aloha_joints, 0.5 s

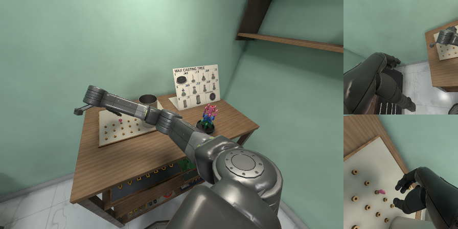R joints 70 24 -52 75 14 -101 40, 642 -271 99, -11 -38 -92, 94 -35 3, 18, tips 15 31 124, 24 63 126, 6 64 125, -10 40 66, -22 40 59. L joints 139 20 -67 88 97 -116 71, 368 51 510, 0 1 -100, -100 0 0, 96, tips 15 12 123, 21 -106 124, 4 -106 125, -13 -107 122, -28 -104 102. Torso joints 251. Head -49 37. Camera 97 -67 531, 48 -60 -64, -75 -66 6
[2.431, 0.345, -1.166, 1.536, 1.692, -2.025, 1.241, 1.00, 0.015, 0.012, 0.123, 0.021, -0.106, 0.124, 0.004, -0.106, 0.125, -0.013, -0.107, 0.122, -0.028, -0.104, 0.102, 1.226, 0.413, -0.899, 1.314, 0.250, -1.758, 0.690, 0.18, 0.015, 0.031, 0.124, 0.024, 0.063, 0.126, 0.006, 0.064, 0.125, -0.010, 0.040, 0.066, -0.022, 0.040, 0.059, 0.251, -0.854, 0.639]

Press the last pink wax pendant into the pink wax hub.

[2.431, 0.345, -1.165, 1.536, 1.693, -2.025, 1.241, 1.00, 0.015, 0.012, 0.123, 0.021, -0.106, 0.124, 0.004, -0.106, 0.125, -0.013, -0.107, 0.122, -0.028, -0.104, 0.102, 1.220, 0.346, -0.924, 1.172, 0.212, -1.728, 0.714, 0.19, 0.015, 0.031, 0.124, 0.024, 0.063, 0.126, 0.006, 0.063, 0.125, -0.010, 0.040, 0.066, -0.022, 0.040, 0.059, 0.251, -0.853, 0.639]
